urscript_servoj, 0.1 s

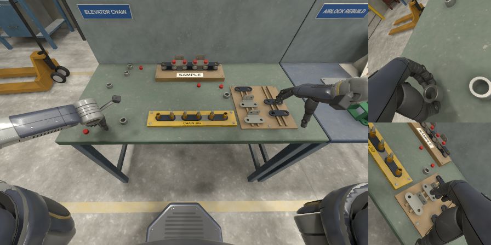R joints 85 68 -60 104 83 -87 -15, 432 -368 1042, 0 0 -100, 90 43 0, 96, tips 15 -12 123, 21 106 124, 4 106 125, -13 107 122, -28 104 102. L joints 64 90 -116 102 44 -68 103, 486 371 878, 0 0 -100, -69 -73 0, 26, tips 15 -26 124, 24 -67 125, 7 -67 125, -10 -40 62, -21 -39 56. Torso joints 584. Base. Head 0 54. Camera 106 0 1435, 58 0 -81, 0 -100 0
servoj([1.4760, 1.1862, -1.0450, 1.8138, 1.4459, -1.5168, -0.2545]) # right
rq_move(0) # right
set_thumb([0.015, -0.012, 0.123]) # right
set_index([0.021, 0.106, 0.124]) # right
set_middle([0.004, 0.106, 0.125]) # right
set_ring([-0.013, 0.107, 0.122]) # right
set_little([-0.028, 0.104, 0.102]) # right
servoj([1.1093, 1.5666, -2.0206, 1.7751, 0.7613, -1.1874, 1.7982]) # left
rq_move(185) # left
set_thumb([0.015, -0.026, 0.124]) # left
set_index([0.024, -0.067, 0.125]) # left
set_middle([0.007, -0.067, 0.125]) # left
set_ring([-0.010, -0.040, 0.062]) # left
set_little([-0.021, -0.039, 0.056]) # left
set_torso([0.584])
set_base([0.000, 0.000, 0.0000])
set_head([-0.0003, 0.9484])

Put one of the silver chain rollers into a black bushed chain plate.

servoj([1.4746, 1.1901, -1.0418, 1.8125, 1.4492, -1.5189, -0.2530]) # right
servoj([1.0974, 1.6208, -1.9635, 1.8125, 0.8289, -1.2208, 1.7636]) # left
rq_move(225) # left
set_thumb([0.017, -0.044, 0.119]) # left
set_index([0.022, -0.058, 0.123]) # left
set_middle([0.005, -0.058, 0.122]) # left
set_ring([-0.010, -0.040, 0.060]) # left
set_little([-0.020, -0.039, 0.054]) # left
set_torso([0.582])
set_base([0.000, 0.000, 0.0003])
